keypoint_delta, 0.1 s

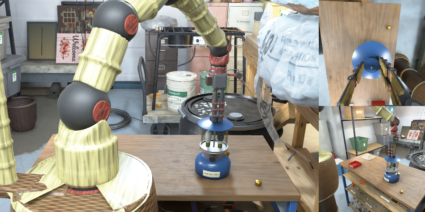R 232 548 1377, 0 100 0, 8 0 -100, 46. Camera 810, 0 35 94, 100 -1 0

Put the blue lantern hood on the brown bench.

R500495499501500491500500507
